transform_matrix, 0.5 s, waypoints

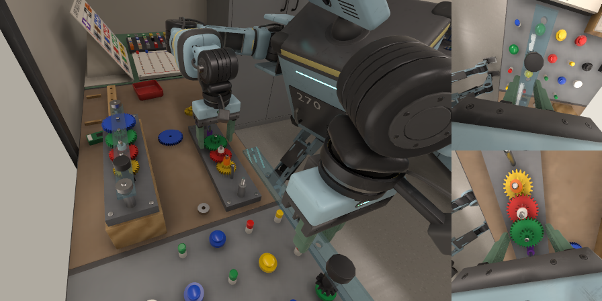R 461 -102 52, 0 0 -100, 97 -25 0, 74. L 570 255 172, 0 0 -100, 96 -30 0, 29. Base. Camera 771 291 458, -50 -56 -66, -77 63 5
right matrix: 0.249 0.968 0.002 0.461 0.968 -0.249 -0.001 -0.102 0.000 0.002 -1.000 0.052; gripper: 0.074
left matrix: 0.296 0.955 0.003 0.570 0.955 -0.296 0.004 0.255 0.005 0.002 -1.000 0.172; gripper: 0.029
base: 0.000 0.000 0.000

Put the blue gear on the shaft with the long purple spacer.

right matrix: 0.249 0.968 0.003 0.461 0.968 -0.249 -0.001 -0.102 0.000 0.003 -1.000 0.062; gripper: 0.078
left matrix: 0.296 0.955 0.003 0.570 0.955 -0.296 0.004 0.254 0.004 0.002 -1.000 0.172; gripper: 0.018
